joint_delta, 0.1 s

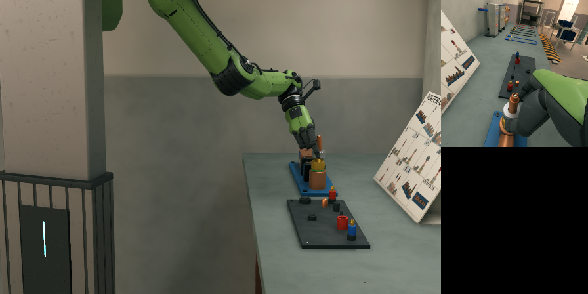R joints 10 36 70 -110 162, 332 -555 115, 8 -42 -90, -98 -18 0, 17, tips 14 24 124, 15 70 125, 7 44 65, -10 41 58. Torso joints 914. Base. Camera -1621 -940 560, 92 32 -22, 32 -95 1

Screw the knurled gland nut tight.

R488504516502492502t500497500i500501500m500500501r500499500 B500500500
